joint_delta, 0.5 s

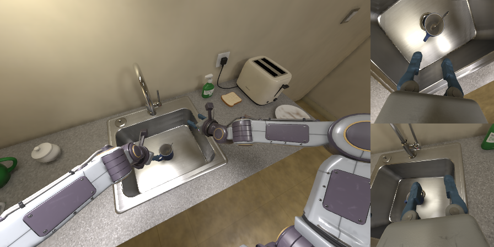R joints 139 41 31 119 18 29 -40, 509 -199 1056, 85 18 -50, 21 -98 0, 46. L joints 129 10 47 97 35 -21 -43, 448 40 1000, 25 -24 -94, -70 -71 0, 40. Torso joints 491. Base. Camera 225 -28 1521, 51 -22 -83, -39 -92 0

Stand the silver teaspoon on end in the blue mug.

done
